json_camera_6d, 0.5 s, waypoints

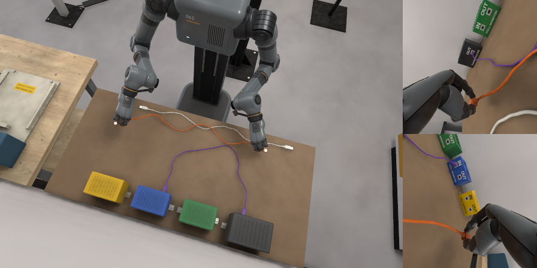R -358 -58 1057, -56 47 69, 6 85 -53, 4, tips 15 31 123, 24 58 125, 6 45 63, -14 43 56. L 273 59 1092, 46 60 66, 14 -78 61, 1, tips 14 -33 123, 25 -59 124, 6 -44 69, -13 -40 61. Base. Camera 1085, 5 -37 -93
{"right": {"position": [-0.358, -0.058, 1.057], "rotation": [0.828, 0.257, 0.498, 0.056, 0.846, -0.530], "gripper": 0.004, "thumb": [0.015, 0.031, 0.123], "index": [0.024, 0.058, 0.125], "middle": [0.006, 0.045, 0.063], "ring": [-0.014, 0.043, 0.056]}, "left": {"position": [0.273, 0.059, 1.092], "rotation": [-0.877, 0.186, 0.442, 0.143, -0.778, 0.612], "gripper": 0.001, "thumb": [0.014, -0.033, 0.123], "index": [0.025, -0.059, 0.124], "middle": [0.006, -0.044, 0.069], "ring": [-0.013, -0.040, 0.061]}, "base": [0.000, 0.000, 0.000]}

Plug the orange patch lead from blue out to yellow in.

{"right": {"position": [-0.355, -0.037, 1.044], "rotation": [0.827, 0.073, 0.557, 0.276, 0.811, -0.516], "gripper": 0.000, "thumb": [0.017, 0.041, 0.120], "index": [0.023, 0.050, 0.122], "middle": [0.006, 0.044, 0.063], "ring": [-0.013, 0.043, 0.056]}, "left": {"position": [0.168, 0.073, 1.038], "rotation": [-0.826, -0.028, 0.563, 0.420, -0.696, 0.582], "gripper": 0.000, "thumb": [0.018, -0.045, 0.120], "index": [0.024, -0.049, 0.121], "middle": [0.006, -0.044, 0.064], "ring": [-0.013, -0.041, 0.058]}, "base": [0.000, 0.000, 0.000]}
